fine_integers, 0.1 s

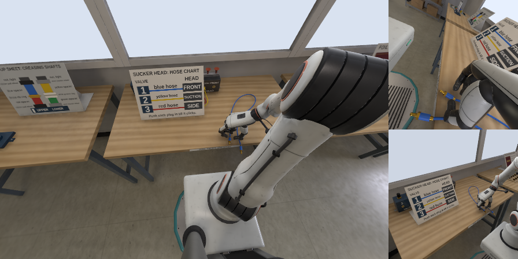R 378 -100 855, -11 5 -99, 34 94 1, 14, tips 24 41 155, 25 91 157, 9 62 105, -14 57 94, -30 56 84. Base. Camera 12 149 1518, 56 -5 -83, -10 -100 0
37795,-10016,85451,-5180,-29777,-394,1430,2407,4096,15491,2457,9142,15666,871,6169,10528,-1404,5739,9401,-3016,5574,8412,0,0,0

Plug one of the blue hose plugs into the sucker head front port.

37770,-10046,84389,-5174,-29798,-352,1433,2416,4137,15483,2437,9148,15658,873,6260,10479,-1406,5737,9405,-2976,5580,8422,3,-9,0
